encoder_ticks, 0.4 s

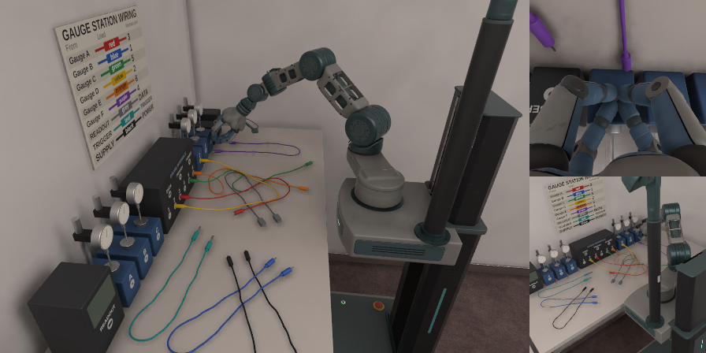R joints 79 -44 45 83 -27 16 -69, 656 -375 921, 66 7 -75, 45 75 47, 8, tips 0 -14 155, 13 0 155, 0 12 156, -13 0 155. Torso joints 590. Base. Camera 287 956 1566, 11 -85 -52, -99 -13 0
2944,1548,2563,2991,1741,2229,1257,8,0,-14,155,13,0,155,0,12,156,-13,0,155,590,0,0,2048

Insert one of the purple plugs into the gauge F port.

2956,1558,2594,2980,1685,2243,1191,28,0,-24,158,24,0,158,0,24,158,-24,0,158,590,0,0,2048
